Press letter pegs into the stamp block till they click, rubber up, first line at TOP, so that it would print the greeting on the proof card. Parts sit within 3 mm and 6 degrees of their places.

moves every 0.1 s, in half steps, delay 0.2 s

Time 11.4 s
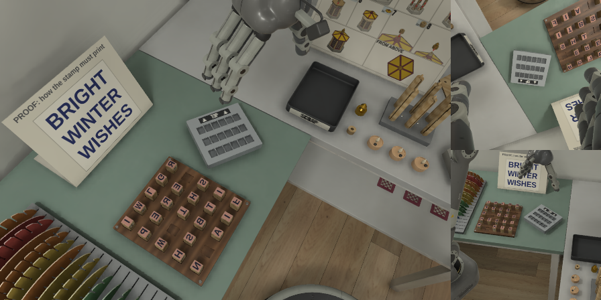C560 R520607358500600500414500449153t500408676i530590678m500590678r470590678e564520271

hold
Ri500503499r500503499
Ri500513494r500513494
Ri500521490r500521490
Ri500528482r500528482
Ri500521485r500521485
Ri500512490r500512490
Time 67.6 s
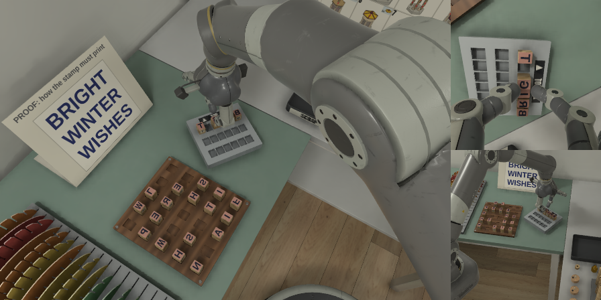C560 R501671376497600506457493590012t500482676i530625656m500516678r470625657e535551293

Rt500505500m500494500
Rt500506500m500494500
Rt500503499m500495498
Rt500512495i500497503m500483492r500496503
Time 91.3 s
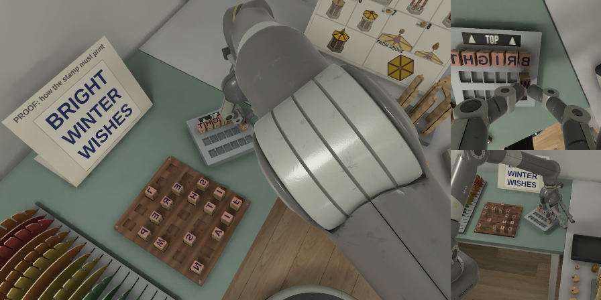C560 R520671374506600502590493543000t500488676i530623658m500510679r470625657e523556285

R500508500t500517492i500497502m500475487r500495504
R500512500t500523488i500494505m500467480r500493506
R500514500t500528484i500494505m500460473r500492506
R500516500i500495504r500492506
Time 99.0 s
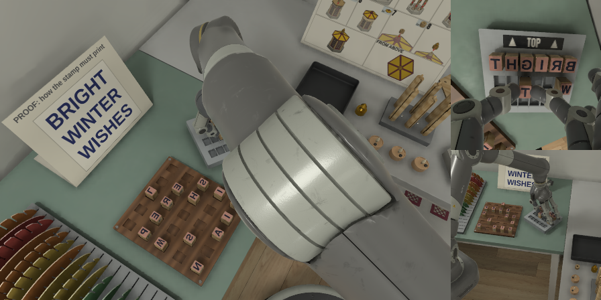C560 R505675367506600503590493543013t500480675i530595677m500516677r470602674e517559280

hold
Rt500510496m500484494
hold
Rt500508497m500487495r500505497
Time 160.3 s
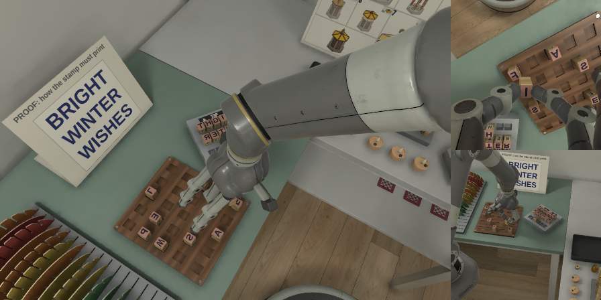C560 R511666321494600498405493469013t500481675i530598675m500517677r470599674e557523273

R510500547500602500500i500499500m500487495e467510491
R508498548502600501500i500498501m500488495e466512492
R508500548502600501500
R509500546500600500500t500507497i500498501
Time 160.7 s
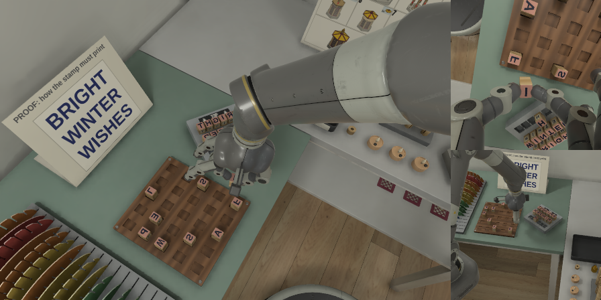C560 R513666332494600503411493546013t500481675i530597676m500517677r470595676e550525272

R510500549500602500500
R510500549501602498500
R508500548501600498500
R508500548502600501500t500509497m500486495
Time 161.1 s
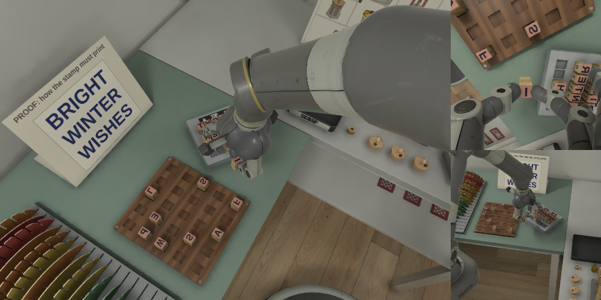C560 R515666343498600506470493595013t500481675i530595676m500517677r470595676e541530272

R510500549502600501500t500510496m500485494
R510500549500600500500
R508502548500598500500e446552510
R507504546500592500500e452554512
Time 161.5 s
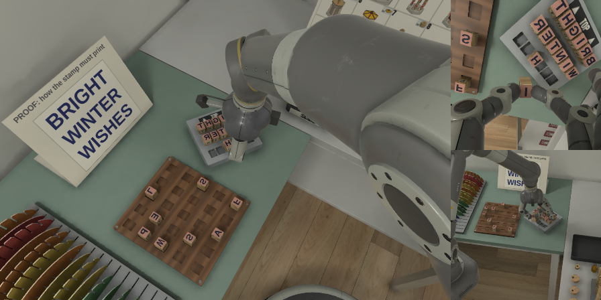C560 R517666355503600505554494584013t500481675i530595677m500517677r470595676e531539273

R504506533501568498500e470540512
R504508520503540499500e484526510
R503508508502518501500e491512505
R502506501
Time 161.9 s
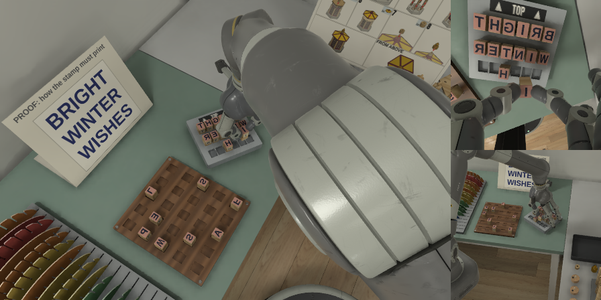C560 R518667363506600503588493547013t500481675i530595677m500517677r470595676e523548276

R502504501
hold
hold
hold
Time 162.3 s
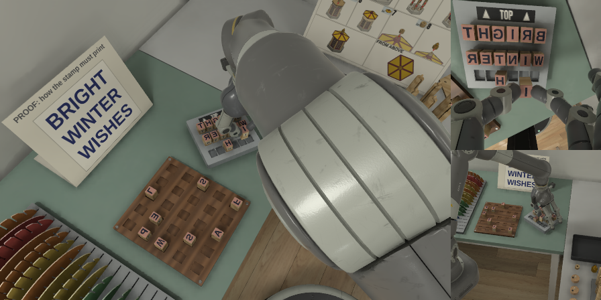C560 R519668363506600503590493543013t500481675i530595677m500517677r470595676e522549276

R500508500
R501516498
R501522498
R500522500
R500520500
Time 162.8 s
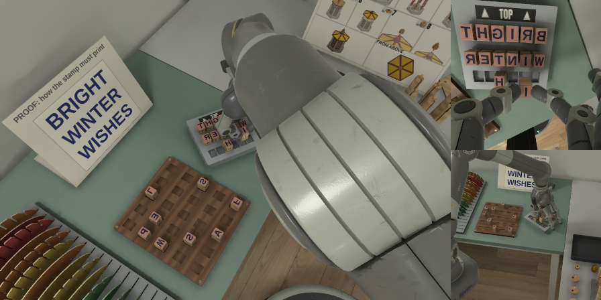C560 R519670363506600503590493543013t500481675i530595677m500517677r470595676e522550277

R500516500
R500510500
R500508500
R500508500
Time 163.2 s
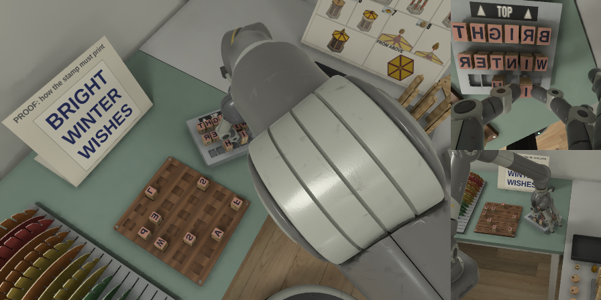C560 R519675363506600503590493543013t500481675i530595677m500517677r470595676e521552278

R500508500
hold
hold
R500502500m500484494
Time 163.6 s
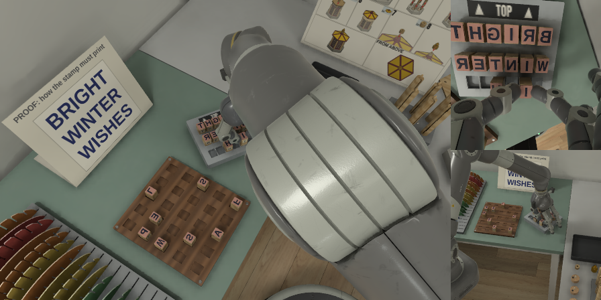C560 R519676363506600503590493543013t500481675i530595677m500517677r470595676e521552279

hold
Rt500508497m500487495
Rt500503499m500496499
R500500500t500499500m500501500
R500494500t500498500m500502500
R500488500t500496500m500503500
R500478500t500497500
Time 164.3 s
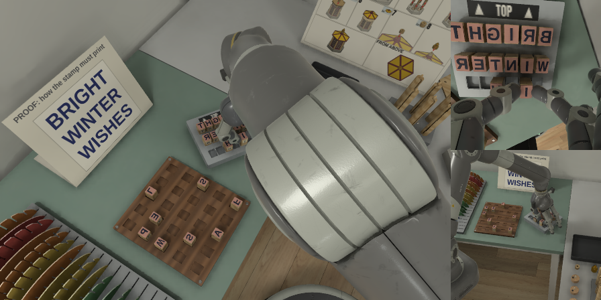C560 R519676363506600503590493543015t500480675i530595677m500519677r470595676e521552279

R502470501i500505497r500505497
R502480501t500498500i500517491m500502500r500517491
R500494500t500498500i500523486r500517491
Ri500519488m500502501r500516490
